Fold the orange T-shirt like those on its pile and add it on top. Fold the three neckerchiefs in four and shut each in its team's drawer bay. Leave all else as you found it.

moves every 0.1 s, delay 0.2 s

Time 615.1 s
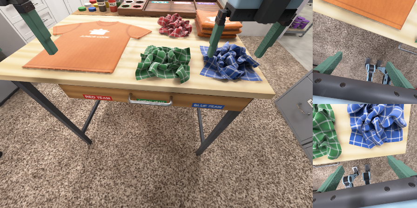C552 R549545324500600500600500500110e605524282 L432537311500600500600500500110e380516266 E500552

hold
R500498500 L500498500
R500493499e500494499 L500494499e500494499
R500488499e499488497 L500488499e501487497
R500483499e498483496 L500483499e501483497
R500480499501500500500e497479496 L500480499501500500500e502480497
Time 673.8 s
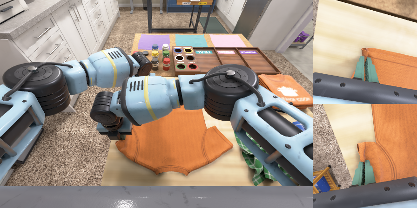C553 R465628301500600499600500501003e540551298 L485628369499596527600501501005e436553300 E500553

R511474499500500504500 L505491500503500502500e505490501
R514477499500500504500 L505492500502500502500e506491501
R516478500500500504500 L505492501502500503500
R520481500500500506500 L505493500503500504500
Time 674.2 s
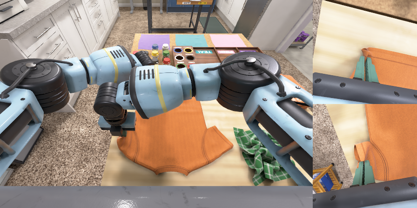C553 R469617301494600500600506501002e549545300 L487625369496595530600504501005e437550300 E500553

R525480501500500508500 L506491500504500505500
R530482500499500509500 L507493499504501506500
R532484500499500509500 L510494499504501506500
R534489500500500509500e553498494 L510496500504500506500
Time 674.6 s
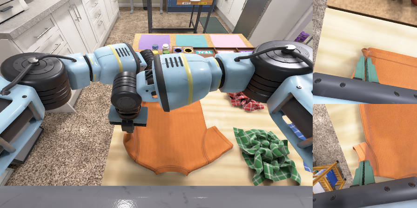C553 R479608301483599500599517500002e567542302 L489622368490593534599510501005e440548300 E500553

R536494499500500510500e553501490 L510498500504500506500
R536500499499500509500e552507486 L509500500503501506500
R535505500499500509500e550511482 L510500501503501506500
R534512500500500509500 L509503500503501506500
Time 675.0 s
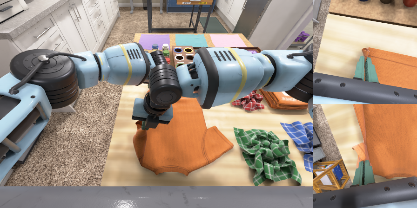C553 R492604301471596500596529500002e585541299 L493619368483590539598518501005e445547300 E500553

R534517499500500509500 L509505499503501506500
R531518500500500509500 L508504500504501506500
R527518501500500509500 L508503500504501506500
R522517501500500507500 L507503500503500504500
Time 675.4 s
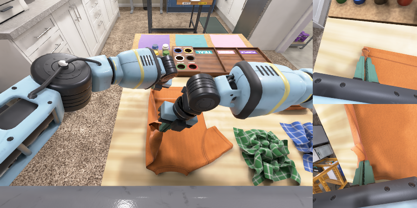C553 R509610301456590500590544500002e611550287 L497621368474586544596528500005e455549298 E500553

R518516501500500505500 L505504500502500503500
R515517502500500504500 L503505500501501503500
R514518501500500504500 L504504500501501503500
R511519501500500504500e510507489 L503504501502500502500
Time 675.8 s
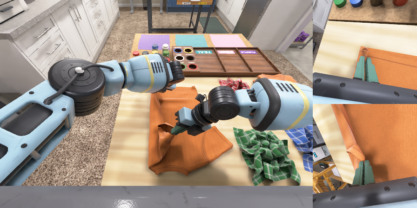C553 R519617302448585500585552500002e620555279 L500623368469582548594534501005e461551297 E500553

R508516501500500504500 L502504500502501502500
R504509501 L501503500
R501503500
hold
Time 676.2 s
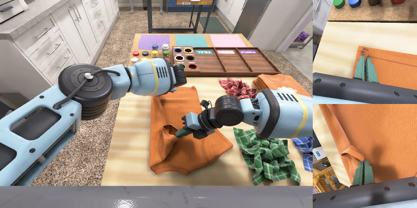C553 R523624302443582499582557500002e623558275 L501624369467580550593537501005e463553296 E500553

hold
hold
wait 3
R502499500500500497514 L501501500500500497507
R504498500500500494524 L503501500500500494519
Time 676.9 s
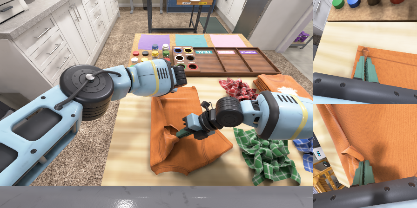C553 R523625302443582499582557500002e623558275 L501625369467580550593537500005e463553296 E500553

R504498499500500492500 L505500500500500493500
R505498499500500492500 L507500500500500493500
R509498499500500493500 L509499500500500494500
R513497499500500493500 L512500500500500494500
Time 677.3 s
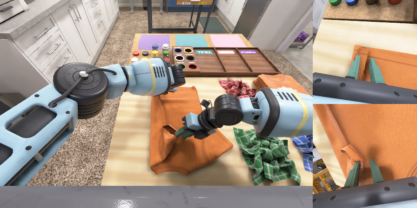C553 R525624302451587499587549500026e622556277 L503625369474583550596529501024e460552297 E500553

R515497499500500493500 L516500500500500494500
R515498500500500494500 L516500499500500494500
R513498500500500494500 L513501499500500494500e503498500
R510497499500500493500e499491503 L509500500500500494500
